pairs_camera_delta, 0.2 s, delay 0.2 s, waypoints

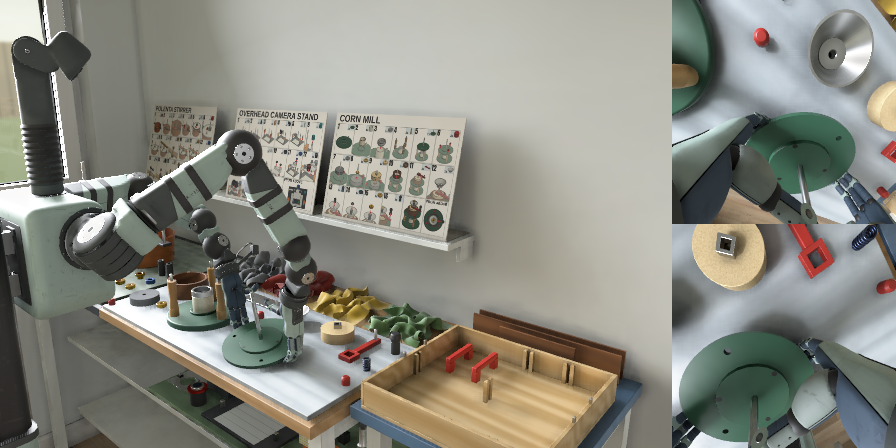R -140 253 1351, -65 40 64, 44 89 -11, 81, tips 13 -31 88, 18 109 90, 3 111 91, -11 110 89. L -201 219 1423, 66 46 -59, 20 -87 -45, 81, tips 12 31 89, 18 -111 89, 3 -111 91, -11 -113 86. Base. Camera 657, -1 -97 -25

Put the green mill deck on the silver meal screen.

R: position x=+5 y=-1 z=-8 rotation rx=+0.7 ry=-0.9 rz=+1.3 thumb thumb_x=-1 thumb_y=+0 thumb_z=+0 index index_x=+0 index_y=+1 index_z=+0 middle middle_x=+0 middle_y=+0 middle_z=+0 ring ring_x=+1 ring_y=-4 ring_z=+1 | L: position x=+0 y=+0 z=-1 rotation rx=-0.3 ry=+0.2 rz=-0.1 thumb thumb_x=+0 thumb_y=+0 thumb_z=+0 index index_x=+0 index_y=+2 index_z=+1 middle middle_x=+0 middle_y=+1 middle_z=+0 ring ring_x=+1 ring_y=+5 ring_z=+4 | base forward=+0 left=+0 turn_left=+0.0
